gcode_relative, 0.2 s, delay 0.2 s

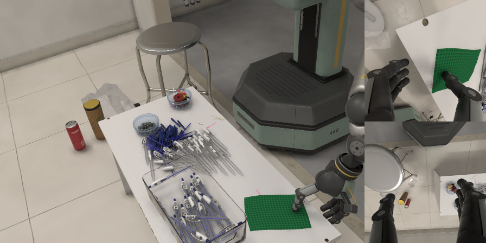R 442 -105 722, 0 0 -100, 0 100 0, 126, tips 0 -75 145, 23 74 147, 0 74 147, -23 74 147. L 508 708 397, 37 -18 -91, 81 -41 42, 69, tips 0 44 145, 23 -42 147, 0 -43 147, -23 -41 147. Camera 977 1178 1209, -26 -75 -61, -90 42 -14

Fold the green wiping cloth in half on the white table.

T2 G91 G1 X-10.4 Y-13.7 Z-2.3 A-1.1 B-2.0 C5.9 S66.8
T2 M100 (thumb) 0.0 -1.8 0.7
